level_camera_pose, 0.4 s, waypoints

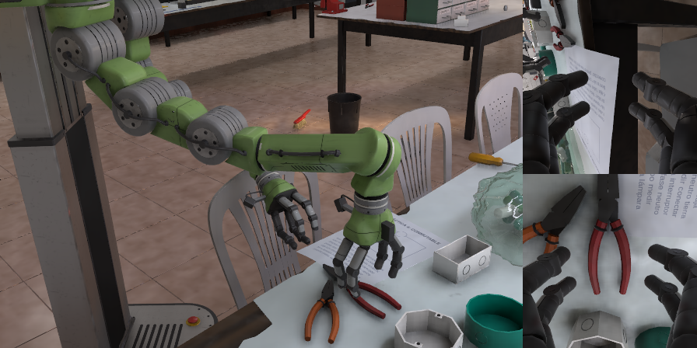R 167 627 879, -1 100 1, 82 0 58, 78, tips 18 -47 147, 18 47 147, -18 47 147, -18 -47 147. L 59 667 1109, 45 52 -73, -27 85 44, 44, tips 18 30 147, 18 -30 147, -18 -30 147, -18 30 147. Camera 1447, -2 42 91, 100 6 0
R542657470499600501582500558078t500500500i500500500m500500500r500500500 L515667527545552427473585544044t500500500i500500500m500500500r500500500

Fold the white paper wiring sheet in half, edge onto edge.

R542666470499600500582500558079t500500501 L520670520546549426474587542044t500500501
